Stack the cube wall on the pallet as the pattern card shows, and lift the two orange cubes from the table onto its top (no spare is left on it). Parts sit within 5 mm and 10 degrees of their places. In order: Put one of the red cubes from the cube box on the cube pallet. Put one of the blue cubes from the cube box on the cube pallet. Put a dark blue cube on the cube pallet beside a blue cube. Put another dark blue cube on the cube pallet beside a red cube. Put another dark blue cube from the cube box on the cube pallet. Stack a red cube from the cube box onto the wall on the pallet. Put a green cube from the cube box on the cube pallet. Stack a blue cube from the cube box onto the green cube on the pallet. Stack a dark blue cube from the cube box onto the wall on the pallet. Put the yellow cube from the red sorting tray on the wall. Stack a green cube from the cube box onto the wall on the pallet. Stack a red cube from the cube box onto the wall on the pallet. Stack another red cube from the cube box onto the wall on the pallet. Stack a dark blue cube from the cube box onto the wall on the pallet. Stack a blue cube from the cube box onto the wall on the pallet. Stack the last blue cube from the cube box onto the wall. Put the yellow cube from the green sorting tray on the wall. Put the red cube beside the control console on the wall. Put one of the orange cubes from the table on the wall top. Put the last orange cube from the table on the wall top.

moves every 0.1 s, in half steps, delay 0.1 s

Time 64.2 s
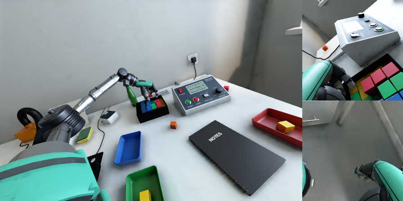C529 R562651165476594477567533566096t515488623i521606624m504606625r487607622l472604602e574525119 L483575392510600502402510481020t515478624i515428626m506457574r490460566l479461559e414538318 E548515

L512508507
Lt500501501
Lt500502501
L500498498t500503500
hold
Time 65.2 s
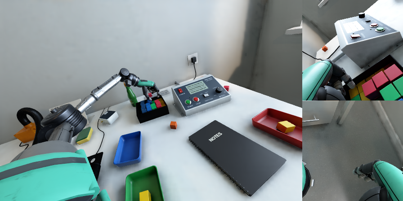C529 R562651165476594477567533566096t515488623i521606624m504606625r487607622l472604602e573525118 L484575392510599502402510481021t515478624i515428626m506457574r490460566l479461559e414539318 E548515

L486498495
L484498495
L484500497
L486502497
L486502497
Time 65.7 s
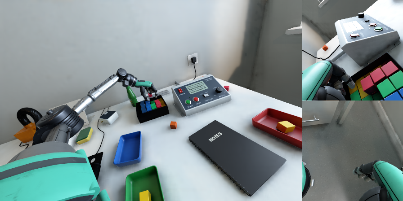C529 R562651165476594477567533566096t515488623i521606624m504606625r487607622l472604602e573525118 L480575392510599502402510481021t515478624i515428626m506457574r490460566l479461559e412538316 E548515

L488500497
L492498500
L496494500
L498488502
L498486500t500499500
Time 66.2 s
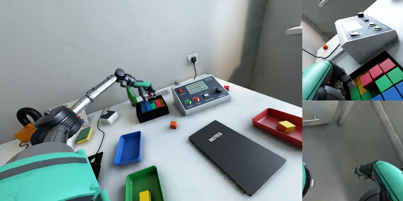C529 R562651165476594477567533566096t515488623i521606624m504606625r487607622l472604602e573525118 L478574391510599502402510481022t515480624i515428626m506457574r490460566l479461559e411538316 E548515

hold
hold
hold
L496500496500502502500t499502500i500498500
L493500488t499508500i500492500
L485498479500502504500t500513500i500487500
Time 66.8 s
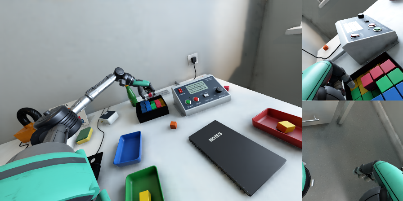C529 R562651165476594477567533566096t515488623i521606624m504606625r487607622l472604602e573525118 L477573390509600502402509482024t515481624i515425626m506457574r490460566l479461559e411538315 E548515

L481496473500500506500t500511500
L479496471498502506500
L481500471498502506500
L481502475498502506500
L483504477498502506500
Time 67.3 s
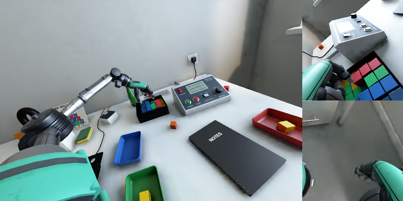C529 R562651165476594477567533566096t515488623i521606624m504606625r487607622l472604602e574525118 L473573384505600501402505483041t515491624i515415626m506457574r490460566l479461559e406537311 E548515

L487512483
L494522490500500502500
L498526498
L500526500
L500522500
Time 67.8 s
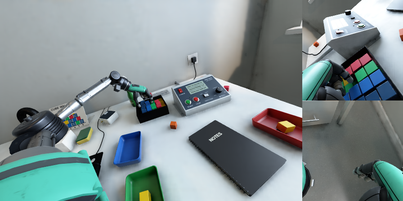C529 R562651165476594477567533566096t515488623i521606624m504606625r487607622l472604602e574525118 L470578382502600501402503483041t515491624i515415626m506457574r490460566l479461559e403536309 E548515

L500514500
L500506500
hold
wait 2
Lt500493500i500504500
hold
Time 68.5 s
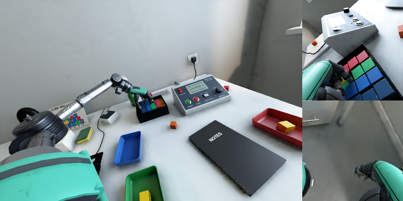C529 R562651165476594477567533566096t515488623i521606624m504606625r487607622l472604602e574525118 L470580382503600501402503483041t515491624i515415626m506457574r490460566l479461559e403536309 E548515

Li500504500
Lt500496500i500504500
Li500505500
Lt500497500i500505500
Lt500498500i500503500
Lt501493499i501506499m500500498r500500498l500500498
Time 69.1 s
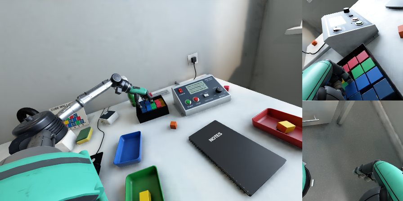C529 R562651165476594477567533566096t515488623i521606624m504606625r487607622l472604602e574525118 L470580382503600501402503483031t515485625i515421626m506457574r490460566l479461559e403536309 E548515

Lt501488498i501511498m500500497r500500497l501500497
Lt501488498i501512498m500500497
Lt501486498i501514498m500500497r500500497l501499497
Lm500500497r500500497
Lm500500497l500500498
Lm500500497r500500497l500500498
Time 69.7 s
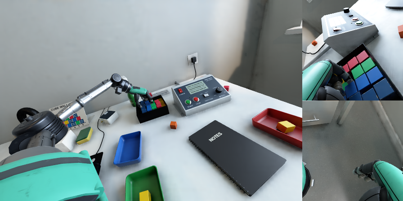C529 R562651165476594477567533566096t515488623i521606624m504606625r487607622l472604602e574525118 L470580382503600501402503483029t515483624i515422625m506457569r490460561l479460555e403536309 E548515

Lm500500497l500500498
Lm500500497r500499497l500499498
Lm500500497r500499497l500499498
hold
Lm500499498r500499498l500499499
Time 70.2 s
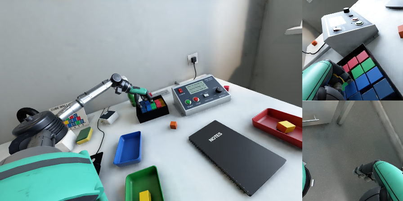C529 R562651165476594477567533566096t515488623i521606624m504606625r487607622l472604602e574525118 L470580382503600501402503483029t515483624i515422625m506456564r490459557l479459552e403536309 E548515

Lr500499499l500499499
Lt500486498m500499499
Lm500499499r500498499
hold
hold
hold
hold
hold
hold
Lt501486498
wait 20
Lt502486498
hold
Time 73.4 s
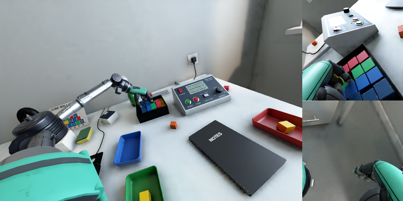C529 R562651165476594477567533566096t515488623i521606624m504606625r487607622l472604602e574525118 L470580382503600501402503483030t515483624i515422625m506455562r490457556l478458551e403536309 E548515

hold
Lt501486498
hold
hold
Lt500486498
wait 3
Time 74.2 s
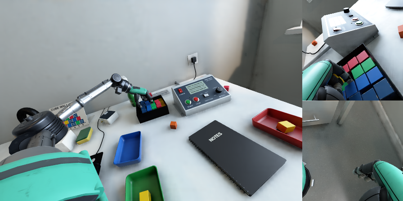C529 R562651165476594477567533566096t515488623i521606624m504606625r487607622l472604602e574525118 L470580382503600501402503483030t515483624i515422625m506455562r490457556l478458551e403536309 E548515

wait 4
L500494500
L498488500
L498482500
L498478500
L500472500
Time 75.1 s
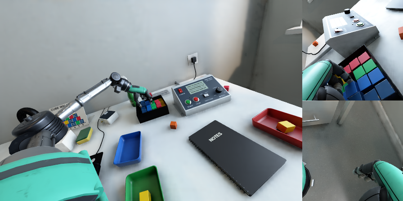C529 R562651165476594477567533566096t515488623i521606624m504606625r487607622l472604602e574525118 L470577382503600501402503483030t515483624i515422625m506455562r490457556l478458551e403536309 E548515

L500472498
L498476498
L498482500
hold
hold
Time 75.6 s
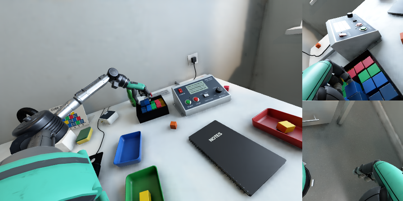C529 R562651165476594477567533566096t515488623i521606624m504606625r487607622l472604602e574525118 L470572382503600501402503483030t515483624i515422625m506455562r490457556l478458551e404536309 E548515

hold
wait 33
L508498498
L516496497
L528494495
L534496494
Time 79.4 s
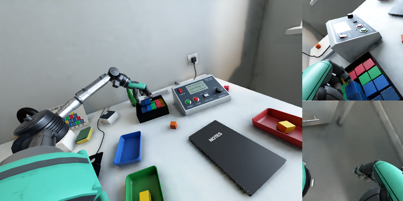C529 R562651165476594477567533566096t515488623i521606624m504606625r487607622l472604602e574525118 L473571381502600501402503483030t515483624i515422625m506455562r490457556l478458551e404536310 E548515

L538496492
L536498494
L534500494
L534504494
L530506491
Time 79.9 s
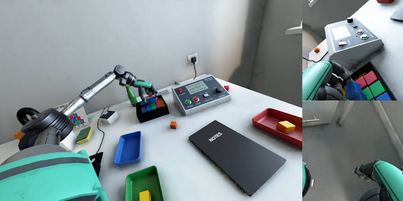C529 R562651165476594477567533566096t515488623i521606624m504606625r487607622l472604602e574525118 L482571379502600501402503483030t515483624i515422625m506455562r490457556l478458551e407537312 E548515

L522508491
L512510495
L504510498
L500506500
hold
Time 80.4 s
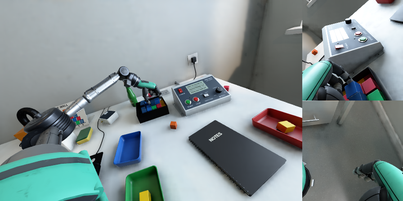C529 R562651165476594477567533566096t515488623i521606624m504606625r487607622l472604602e574525118 L485573378503600501402503483030t515483624i515421625m506455562r490457556l478458551e407537312 E548515

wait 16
Lt501492499i501508500
Lt500499500i500501500
Lt500501500i500499500
Lt500502500i500499500
Lt500502500i500498500
Lt500503500i500498500
Lt500505500i500496500m500501503r500502502l500501502
Li500497500m500502507r500501503l500501503
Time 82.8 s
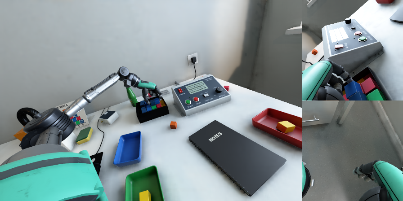C529 R562651165476594477567533566096t515488623i521606624m504606625r487607622l472604602e573525118 L485573378502600501402503483035t514487624i515418625m506455563r490457556l478458551e407537312 E548515

Lm500502508r500502506l501503504
Lm500501507r500501504l501501505
L500496500m500500505r500503504
L500488500r500502503l500500503
L500478500m500499502r500501503
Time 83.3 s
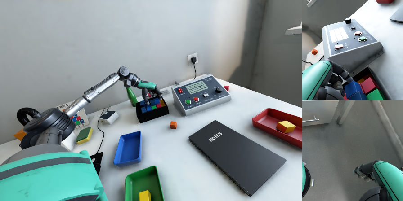C529 R562651165476594477567533566096t515488623i521606624m504606625r487607622l472604602e574525118 L485573378503600501402503483039t515490624i515416625m506457573r490460562l479461557e407537312 E548515

L500470502l500500502
L500468502500496500500
L502478502500482500500r500499501
L504490500500470500500r500499501
L504496500502464498500
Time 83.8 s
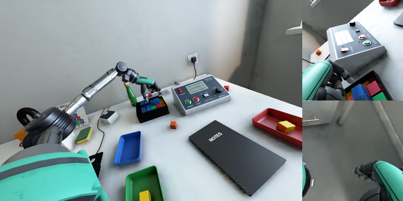C529 R562651165476594477567533566096t515488623i521606624m504606625r487607622l472604602e573525118 L485567378503600501403503475040t515491624i515416625m506456574r490460565l479461559e407536312 E548515

L502498498502464498500r500500501
L502498498502464498500
L502498500502464500500
L504498500502462500500
L504500500502462500500
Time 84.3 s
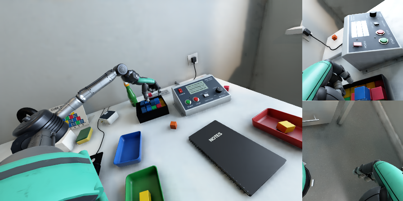C529 R562651165476594477567533566096t515488623i521606624m504606625r487607622l472604602e574525118 L486567378503600503416504447040t515491624i515416625m506456574r490460566l479461559e403535309 E548515

L504500500502464498500
L504500500502464498500
L502500500502462498500
L502500500500462500500
L502498500500464500500
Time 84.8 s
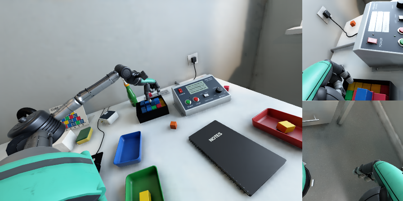C529 R562651165476594477567533566096t515488623i521606624m504606625r487607622l472604602e574525118 L486567379503600505437506422040t515491624i515416625m506456574r490460566l479461559e402535308 E548515

L504498498502464500500
L504498498502462500500
L504498498502462498500
L504498500500464498500
L502498500500464500500
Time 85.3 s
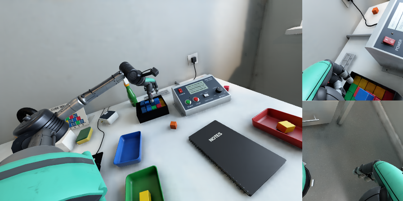C529 R562651165476594477567533566096t515488623i521606624m504606625r487607622l472604602e573525118 L487566378502600507462507408040t515491624i515416625m506456574r490460566l479461559e404535310 E548515

L504498500502464500500
L504500500502462500500
L504500500502462500500
L504500500500464500500
L504498500500468500500
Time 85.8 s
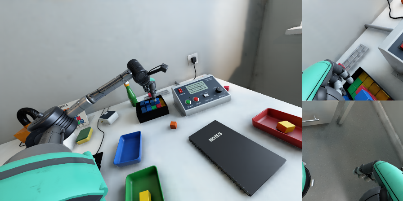C529 R562651165476594477567533566096t515488623i521606624m504606625r487607622l472604602e573525118 L488566379500600508497508400040t515491624i515416625m506456574r490460566l479461559e411538315 E548515

L502498500500474500500e521500517
L502500500502480500500
L502498502502486500500
L500502500
hold
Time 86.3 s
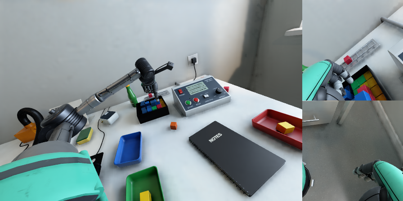C528 R562652165476594477567533566096t515488623i521606624m504606625r487607622l472604602e574525119 L489567379499600509516509402040t515491624i515416625m506456574r490460566l479461559e415539318 E548515

hold
hold
hold
L500506502t500499500i500502500
L498512502t500493500i500507500
L498518502498502502500t500488500i500512500
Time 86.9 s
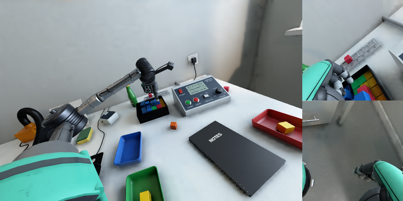C529 R562652165476594477567533566096t515488623i521606624m504606625r487607622l472604602e574525118 L489568379499600509516509402037t515489624i515418625m506456574r490460566l479461559e415539318 E548515

L498520502t500493500i500507500
L498522502t501496500i501504500r500500499
L498522502t500501500i500502500r499500500
L500516500t500497500i500503500r499500500
L500510500t500499500r500500501
